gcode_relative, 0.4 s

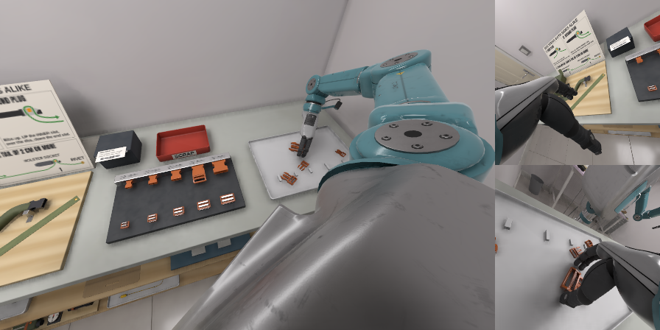R 268 -574 21, -1 2 -100, -32 95 2, 62, tips 15 8 125, 23 85 125, 6 85 126. L 462 226 227, 0 0 -100, -100 0 0, 96, tips 15 12 123, 21 -106 124, 4 -106 125. Base. Head -49 52. Camera 110 -57 529, 41 -47 -78, -75 -66 0

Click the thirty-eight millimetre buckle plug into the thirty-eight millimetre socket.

T1 G91 G1 X-0.4 Y-0.4 Z-2.0 A0.0 B0.0 C0.0 S57.7
T1 M100 (thumb) -0.2 2.4 0.0
T1 M100 (index) 0.0 -3.0 1.0
T1 M100 (middle) 0.0 -2.7 0.0
